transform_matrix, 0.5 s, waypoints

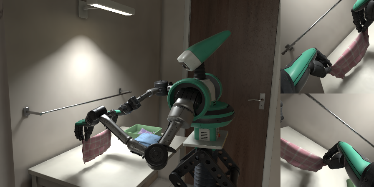R 519 116 992, 28 7 -96, 96 -5 27, 0, tips 16 41 124, 22 51 126, 7 50 126, -12 47 122, -28 49 109. L 530 321 990, 23 -12 -97, -90 36 -26, 0, tips 14 -36 124, 22 -48 125, 4 -48 126, -13 -47 122, -27 -49 109. Base. Camera -242 1321 1414, 42 -90 -15, -91 -42 1
right matrix: 0.031 0.960 0.278 0.519 0.996 -0.053 0.075 0.116 0.087 0.275 -0.958 0.992; gripper: 0.000; thumb: 0.016 0.041 0.124; index: 0.022 0.051 0.126; middle: 0.007 0.050 0.126; ring: -0.012 0.047 0.122; little: -0.028 0.049 0.109
left matrix: -0.380 -0.896 0.229 0.530 -0.925 0.362 -0.120 0.321 0.025 -0.257 -0.966 0.990; gripper: 0.000; thumb: 0.014 -0.036 0.124; index: 0.022 -0.048 0.125; middle: 0.004 -0.048 0.126; ring: -0.013 -0.047 0.122; little: -0.027 -0.049 0.109
base: 0.000 0.000 0.000

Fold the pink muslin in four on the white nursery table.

right matrix: 0.029 0.954 0.297 0.517 0.996 -0.054 0.076 0.116 0.088 0.293 -0.952 0.977; thumb: 0.020 0.079 0.102; index: 0.019 0.029 0.114; middle: 0.005 0.038 0.119
left matrix: -0.372 -0.896 0.243 0.528 -0.928 0.352 -0.123 0.322 0.025 -0.271 -0.962 0.974; thumb: 0.016 -0.051 0.119; index: 0.020 -0.039 0.121; middle: 0.004 -0.044 0.123; little: -0.028 -0.049 0.109
